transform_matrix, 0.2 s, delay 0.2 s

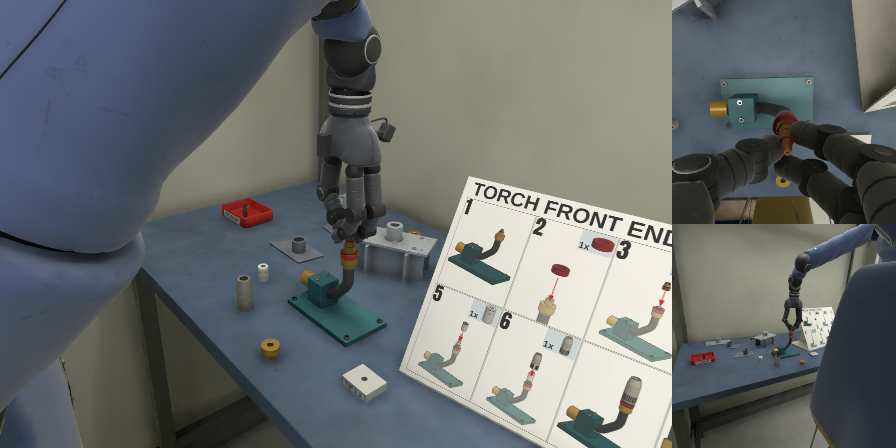R 580 54 175, -1 0 -100, 2 -100 0, 0, tips 0 -11 176, 15 14 178, -15 2 175. Camera 177 -515 495, 51 76 -41, 83 -55 2
matrix: 1.000 0.019 -0.008 0.580 0.019 -1.000 -0.004 0.054 -0.008 0.004 -1.000 0.175; gripper: 0.000; thumb: 0.000 -0.011 0.176; index: 0.015 0.014 0.178; middle: -0.015 0.002 0.175

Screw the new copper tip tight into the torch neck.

matrix: 0.875 -0.484 -0.007 0.582 -0.484 -0.875 -0.007 0.057 -0.003 0.010 -1.000 0.175; thumb: 0.000 0.022 0.156; index: 0.015 -0.016 0.164; middle: -0.015 -0.015 0.164
